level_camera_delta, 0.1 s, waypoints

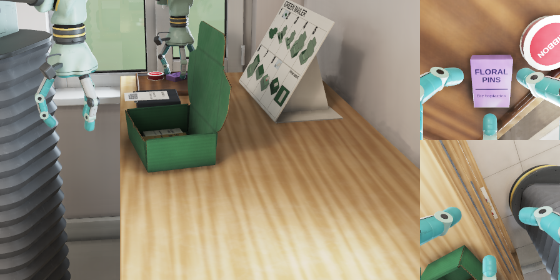R -259 404 1232, 0 100 0, -69 0 72, 74, tips 0 -45 147, 39 23 146, -39 22 147. L -99 545 2147, 0 100 0, -96 0 28, 69, tips 0 42 146, 37 -21 146, -37 -21 147. Base. Camera 1355, 0 34 94, 100 0 0

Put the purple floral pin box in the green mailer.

R500500499500500500501t500500500i500500500m499500500 L500508499500502500501t500500500i500500500m500500500 B500500500
